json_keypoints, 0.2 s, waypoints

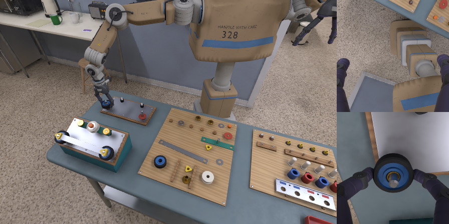R 102 -718 936, 0 0 -100, 57 82 0, 52, tips 0 -34 146, 0 35 146. L 282 200 1341, 0 0 -100, 0 -100 0, 126, tips 0 75 146, 0 -74 147. Base. Camera 915 -449 1653, -70 8 -71, 11 99 0
{"right": {"points": [101.9, -717.5, 1056.0, 80.9, -747.5, 936.1, 122.4, -688.1, 935.9], "thumb": [0.0, -34.3, 145.7], "index": [0.0, 34.7, 146.3]}, "left": {"points": [282.4, 200.4, 1460.7, 282.3, 127.4, 1340.7, 282.1, 273.5, 1340.7], "thumb": [0.0, 74.6, 146.0], "index": [0.0, -74.0, 146.6]}, "base": [0.0, 0.0, 0.000]}

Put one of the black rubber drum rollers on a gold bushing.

{"right": {"points": [102.0, -717.7, 1055.4, 79.6, -749.6, 935.5, 124.0, -686.2, 935.3], "thumb": [0.0, -38.4, 145.7], "index": [0.0, 37.7, 146.3]}, "left": {"points": [282.3, 200.1, 1460.8, 282.3, 127.1, 1340.8, 282.1, 273.2, 1340.8]}}
